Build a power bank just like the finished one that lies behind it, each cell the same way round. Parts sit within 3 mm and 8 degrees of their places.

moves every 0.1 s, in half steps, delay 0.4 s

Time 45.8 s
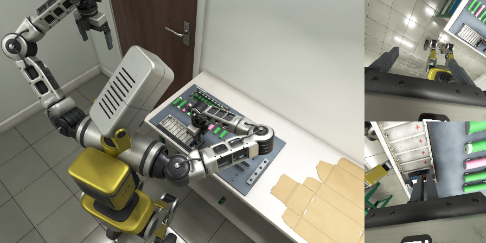C554 R520762413500600499567500575008e568685364 L416662459500600500590500457110e363641425

R499508502e498496506
R500506500
R500508500
R500512500
R500508500
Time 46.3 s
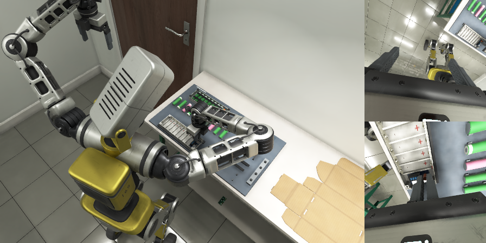C554 R519763413500600499567501575008e568685365 L416662459500600500590500457110e363641425

hold
R501508498500500500497
hold
hold
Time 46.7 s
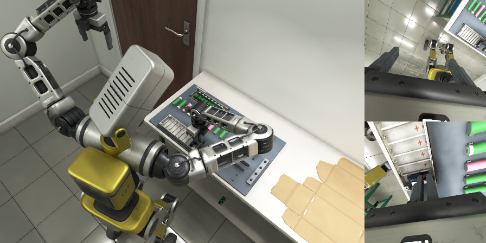C554 R519764413501600499567500575008e568685365 L416662458500600500590500457110e362641425

hold
hold
R500506500
R500504500500500500508
R500502500
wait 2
R503498500
R510482497500504500500
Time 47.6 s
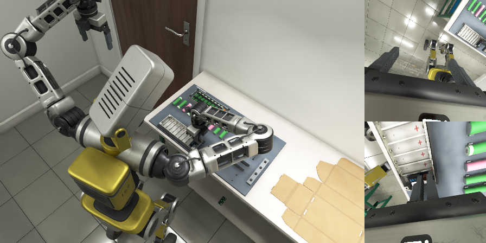C554 R519764413501600500567500575016e568685365 L416662459500600500590500457110e362641425

R522466494500514500500
R555468486500534500500
R586480479500554500500
R602494471500564500500
R603502469500568500500
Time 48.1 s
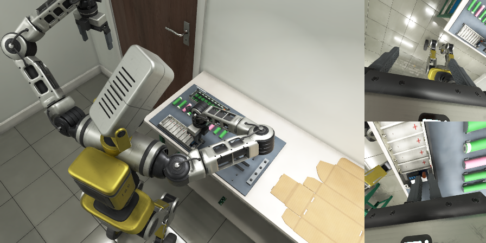C554 R522760413501600499570500571016e569684362 L416662459500600500590500457110e362641425

R603504469500568500500
R603502469498568499500
R603502469498566499500
R603502472500566500500
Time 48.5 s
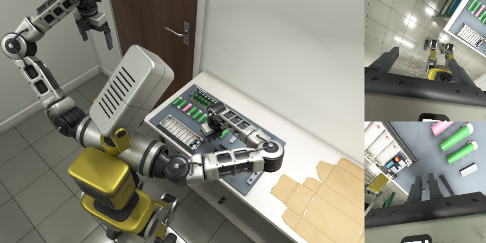C554 R542758407500600500594500534016e573686343 L417662459500600500590500457110e362641425

R604502471500568500500
R603500469498566499500
R598502476500562497500
R587506480500556497500
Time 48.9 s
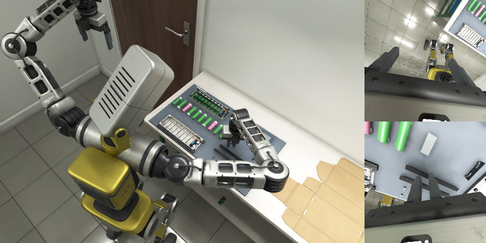C554 R564758400499600499599501484016e573689330 L416662459500600500590500457110e362641425

R560518487500538500500e500496500 Le501500498
R530526493500518500500
R511516498500506497500
R502506501
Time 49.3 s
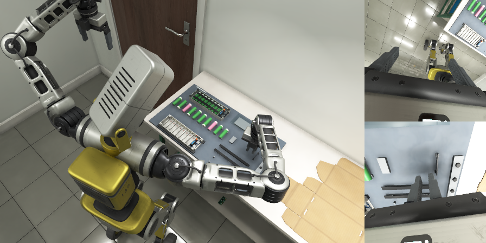C554 R586759394499600499581500441016e572691325 L416662459500600500590500457110e362641425

hold
R500500500500500500500
R500502500
R499506502
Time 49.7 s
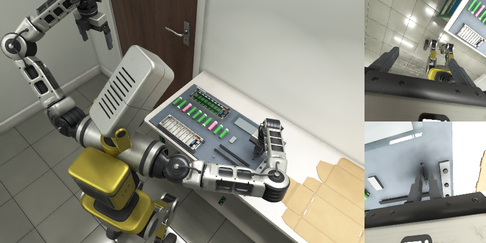C554 R590762393500600499575500434016e572690326 L416662459500600500590500457110e362641424

R498512503
R499516502
R500516500
R500510500
hold
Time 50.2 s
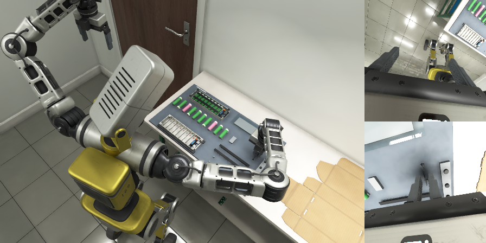C554 R589763394500600499575500434016e572690326 L416662459500600500590500457110e362641424

hold
R500500500500500500484
hold
hold
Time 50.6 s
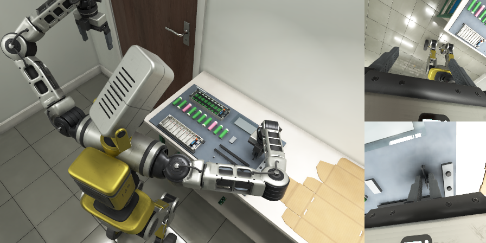C554 R589766394500600499575500434016e572691327 L416662459500600500590500457110e362641424

hold
hold
hold
R497476500
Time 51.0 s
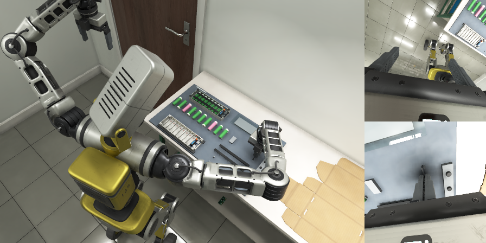C554 R589766394500600499575500434001e572691327 L416662459500600500590500457110e362641424

R489454502
R457448508
R425460514
R407478518
R400494517
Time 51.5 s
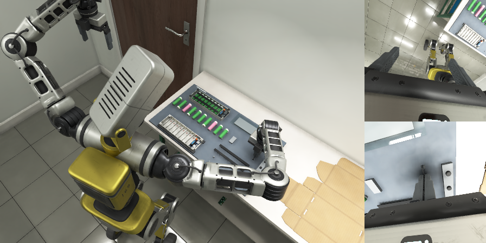C554 R589763394500600499575500434001e572690325 L417662459500600500590500457110e362641424

R397500518e502490527
R397502518e503484532
R396500519
R396500519
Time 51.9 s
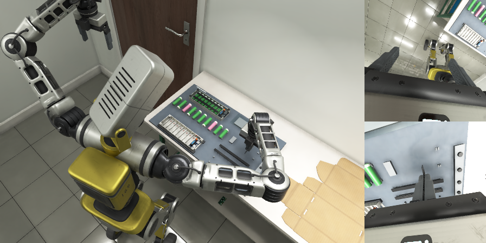C554 R573756397500600499575500434001e572689326 L416662459500600500590500457110e362641424

R394500518
R395502517
R401502516e490482577
R410506513e488486573
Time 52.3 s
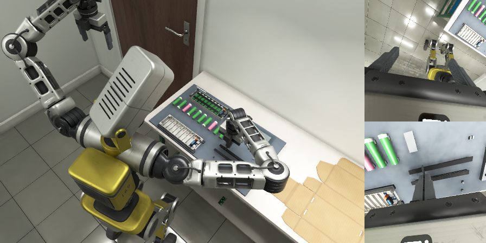C554 R550756401500600499575499434001e573686336 L416662459500600500590500457110e363641424

R437516508e489496554
R465522504e493504532
R488514503
R497506500
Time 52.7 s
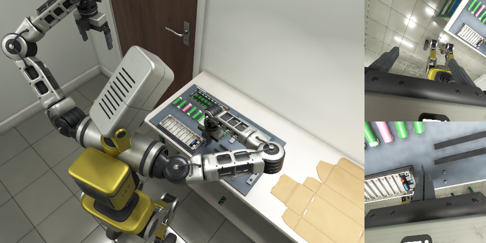C554 R528756405500600499575499434001e571683352 L417662459500600500590500457110e362641424

hold
hold
R502502501
R502504501
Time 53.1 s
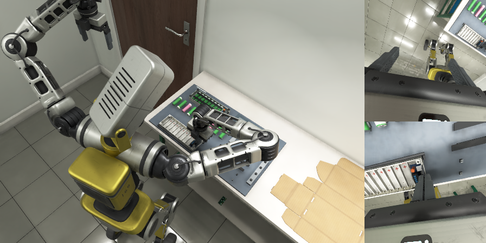C554 R521759406500600499575500434001e570684357 L416662459500600500590500457110e362641424

R500506500
R500508500
R500514500
R500522500
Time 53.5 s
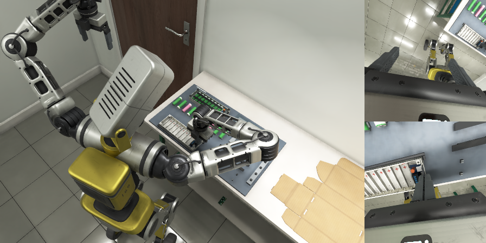C554 R521760406500600499575500434001e570684357 L416662459500600500590500457110e362641424

R500526500
R500522500
R500514500
hold
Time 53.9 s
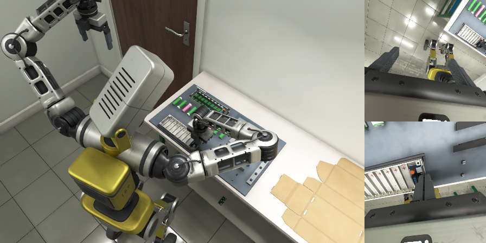C554 R521763406500600499575500434001e570685358 L416662459500600500590500457110e362641424

hold
hold
hold
R500504500500502500514
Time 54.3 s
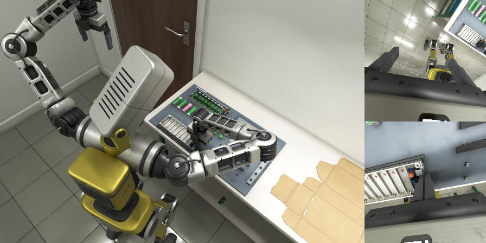C554 R521765406500600499575500434001e570687359 L416662458500600500590500457110e362641424

R498504499500502500508
R500500500
R502480501
R502460507502506501512
R508458523500530500500
R514470541500554500523e494482515
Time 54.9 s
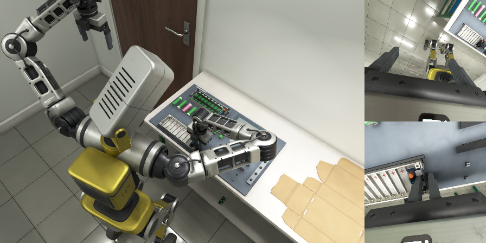C554 R521766406500600499574500433008e570687359 L416662459500600500590500457110e362641424

R517484550500566500500e490484523
R519494552500568500511
R521500553500568500500
R519502554500566500511
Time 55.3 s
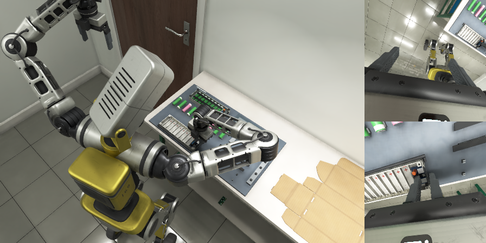C554 R523759409500600500564500423031e569683359 L416662458500600500590500457110e362641424

R519504554500566500500
R519502554500568500512
R521500553500568500500
R519502552501566498511e483496532
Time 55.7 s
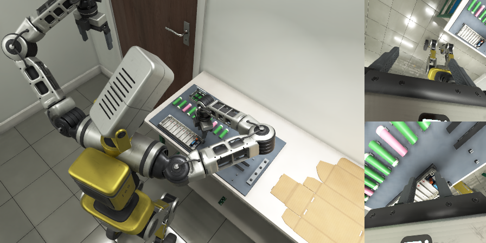C554 R527758421499600500518500402053e567683365 L416662459500600500590500457110e363641424

R518506553501566498500
R516512549500564500500
R510522533500544500500
R507528518503520500500
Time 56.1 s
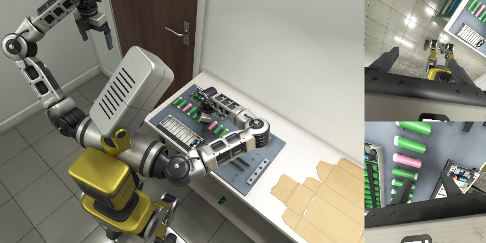C554 R531758432499600500468499405076e564683372 L416662459500600500590500457110e363641424

R502518507503506500500
R502506501500500500504
R500500500
R498500499500500500497
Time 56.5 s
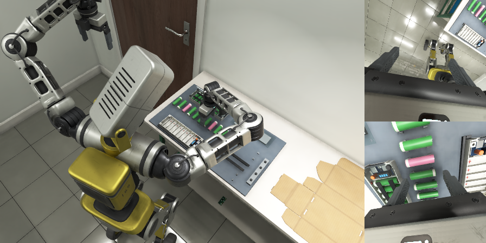C554 R534761441499600500434500425076e561686378 L416662459500600500590500457110e362641424

hold
R500500500
hold
hold
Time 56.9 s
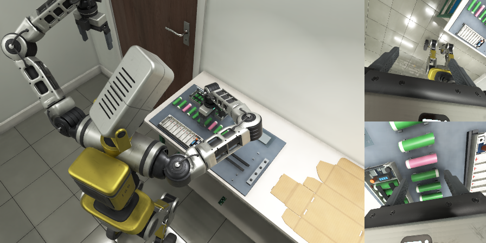C554 R534763441499600500433500425080e561686378 L416662459500600500590500457110e362641424

R500506503
R499512504
R499514502
R499512502
hold
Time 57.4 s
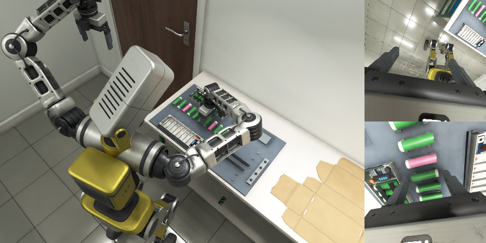C554 R534763441499600501433500426077e561686378 L416662459500600500590500457110e362641424

R500502500
hold
R500500500500500500460
R500500500500500500460
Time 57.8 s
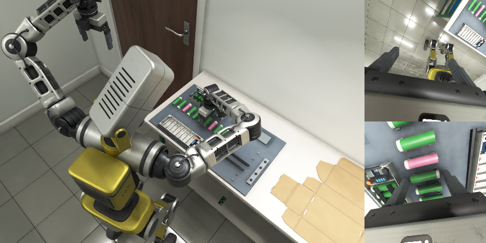C554 R534766442499600500433500426077e560688379 L416662459500600500590500457110e362641424

R500500500500498500460
R500500500500500500490
R500500500500500500490
R500500500500500500490
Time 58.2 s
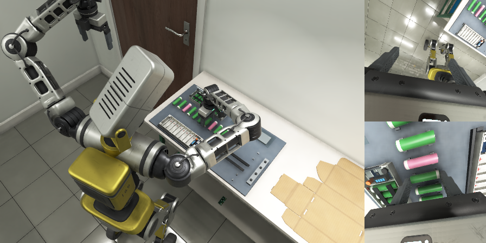C554 R534766442499600500433500425064e560688379 L416662459500600500590500457110e362641424

hold
hold
hold
hold
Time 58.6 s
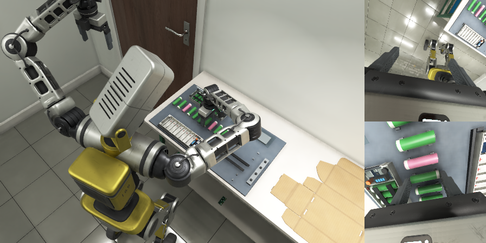C554 R534766442499600500434500425064e560688379 L416662459500600500590500457110e362641424

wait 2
R498478499500492500500
R495458496500482500500
R489456492500462500500
R481466486500440500500
R478478483500430500500
R478486483500430500500
R478492483500430500500e501490496
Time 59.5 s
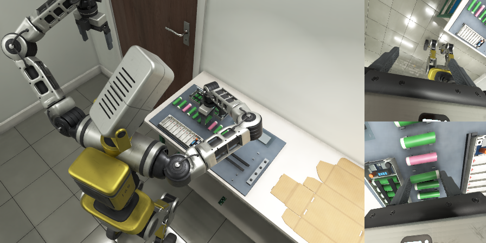C554 R533759441499600501446500416064e561685378 L416662459500600500590500457110e362641424

R479496484500428500500
R476498485500428500500
R476500485500428500500
R475500484500428500500
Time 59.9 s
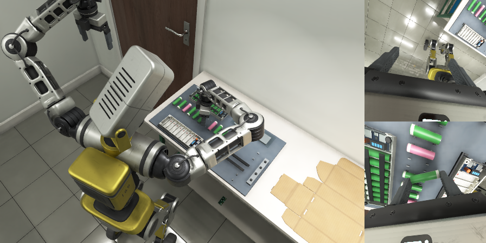C554 R528756437499600500495500400064e562683376 L416662459500600500590500457110e363641424

R476502482500430500500
R478502483500430500500
R478500483500428500500
R476500482500428500500e500498500
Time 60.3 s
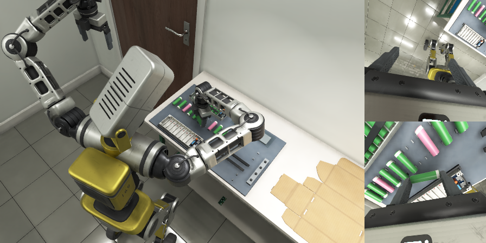C554 R523756434499600500548500412064e562683376 L416662459500600500590500457110e363641424

R476500482500428500500e499496502
R478498483500428500500e498498503
R476498485500430500500e496498505
R475500484499430502500
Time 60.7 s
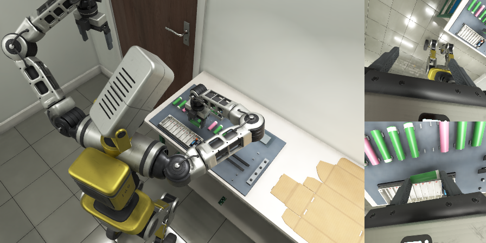C554 R518756430500600500586500449064e562684376 L417662459500600500590500457110e363641424

R475500484500428500500
R476502482500428500500
R476502485500428500500
R476504485500428500500
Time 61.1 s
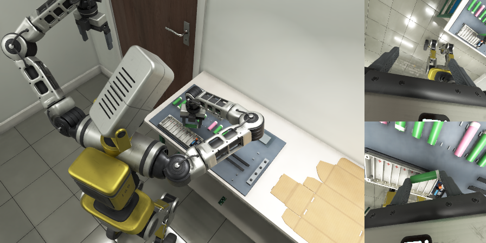C554 R512756427500600500600500500064e561683377 L416662459500600500590500457110e362641424

R479508484500432500500
R484516485500446500500e494502508
R489522492500464500500
R494514495500482500500
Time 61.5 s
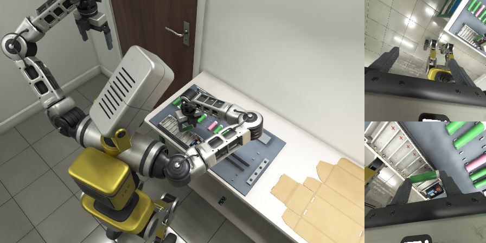C554 R507756424500600500585500552064e561684378 L416662459500600500590500457110e362641424

hold
R500500500
hold
hold
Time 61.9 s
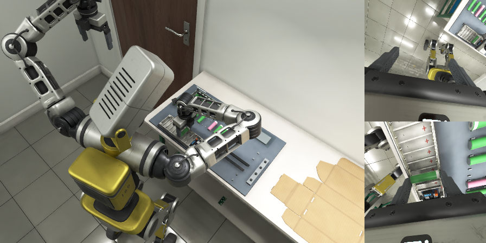C554 R504760421501600500567500575064e560685379 L416662459500600500590500457110e362641424

hold
R500502500500500500507
R500506500
R500514500
R502518501
R502514501
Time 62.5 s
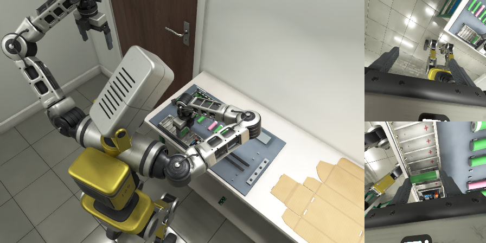C554 R504760421500600500567500575064e560685379 L416662459500600500590500457110e363641424

R500510500500500500514
R500506500500500500506
hold
hold
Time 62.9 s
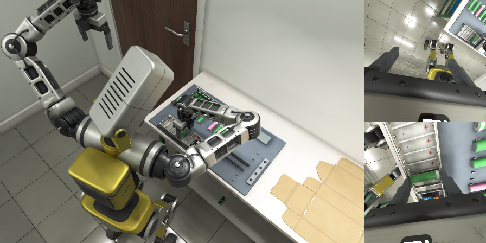C554 R504763422500600500567500575065e560687380 L416662459500600500590500457110e362641424

hold
R500496500
R498492499
R498490499
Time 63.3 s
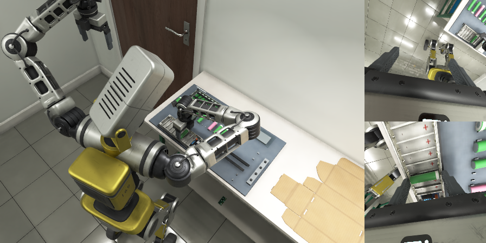C554 R504763422500600500567500575071e560687380 L416662459500600500590500457110e362641424

R500490500
hold
R500498500
R500500500500500500471
hold
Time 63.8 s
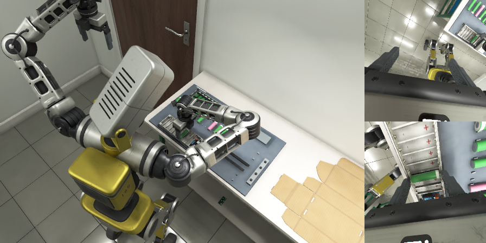C554 R504762421500600500567500575071e560687380 L416662459500600500590500457110e362641424

hold
hold
hold
R500506500
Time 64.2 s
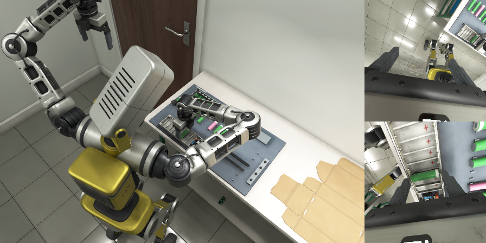C554 R504761421500600500567500575045e560686380 L416662459500600500590500457110e362641424

R500510500
R500514500
R500512500
R501514498
R502518497
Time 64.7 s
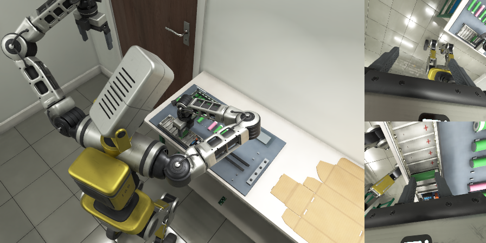C554 R504762421500600500567500575042e560687380 L416662459500600500590500457110e362641424

hold
hold
R501488498
R502470504498500499508
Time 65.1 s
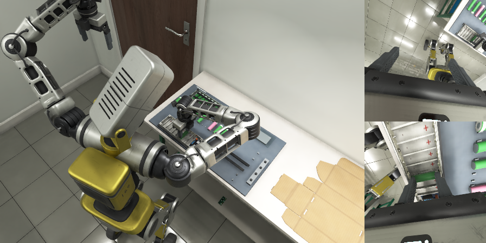C554 R504764422500600500567500575042e560688380 L416662459500600500590500457110e362641424

R509462534
R518470566500500500511
R521484588
R523496597500500500510
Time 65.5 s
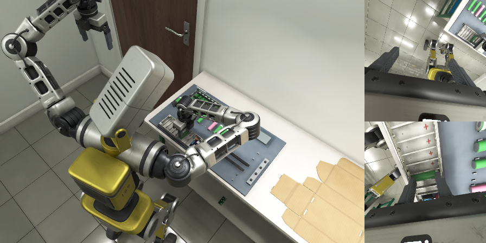C554 R504761422500600500567500575048e560687380 L417662459500600500590500457110e362641424

R523500597e463506542
R523502592500500500507e460508543
R522508584e460514540
R520516570
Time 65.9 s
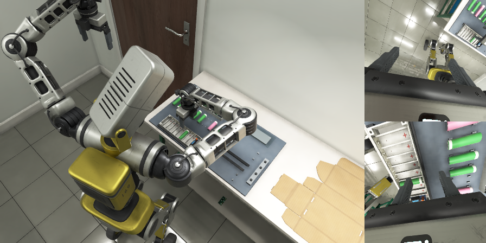C554 R509757439500600499567500575069e555687386 L416662459500600500590500457110e363641424

R512526544
R504528521
R502520507
R502508501
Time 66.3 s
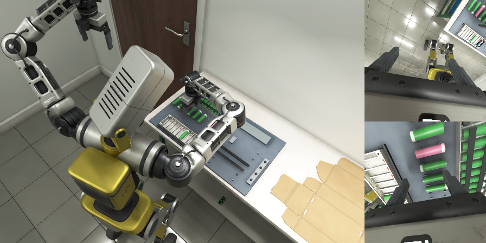C554 R514759457500600498567501574076e547689395 L416662459500600500590500457110e363641424

hold
hold
R498506499
R500512497
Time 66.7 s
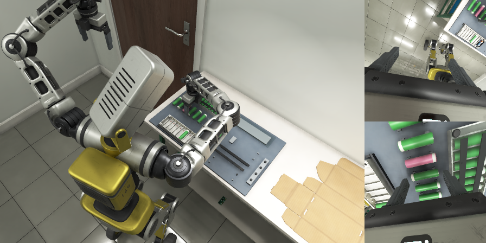C554 R514763460500600499567501575076e545692396 L416662459500600500590500457110e363641424

R500514497
R498512499
R498508499
hold
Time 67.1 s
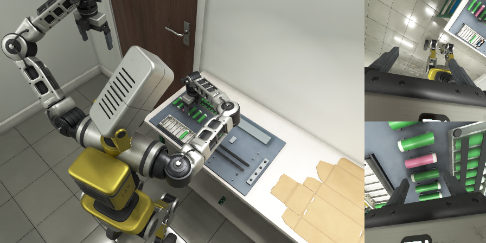C554 R514764459500600499567500575076e545693396 L416662459500600500590500457110e363641424

hold
R502500501500500500460
R500500500500500500460
R500500500500500500460
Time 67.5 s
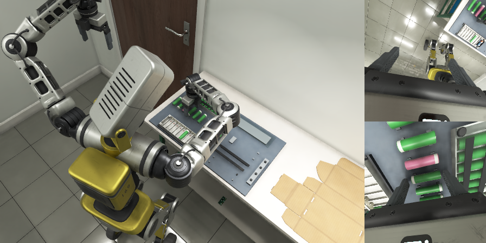C554 R514766459500600499567500575076e545693396 L416662459500600500590500457110e363641424

R500500500500500500490
R500500500500500500490
R500500500500500500490
hold
hold
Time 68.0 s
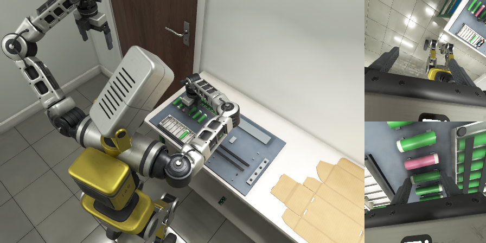C554 R514766459500600499567500575064e545693396 L416662459500600500590500457110e363641424

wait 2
R498478496500506500500
R495456494500518500500
R490454487500540500500
R486466482500560500500
R483480480500570500500
R481488478500572500500
R481494478500572500500
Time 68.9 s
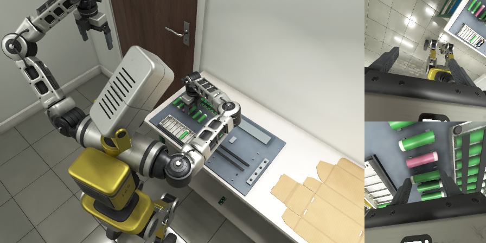C554 R513760458500600500574500568064e546690395 L416662459500600500590500457110e363641424

R483496480500572500500e501480496
R483498480499572502500e498482499
R481498478497572500500e504492495
R484500478498572499500e502492497
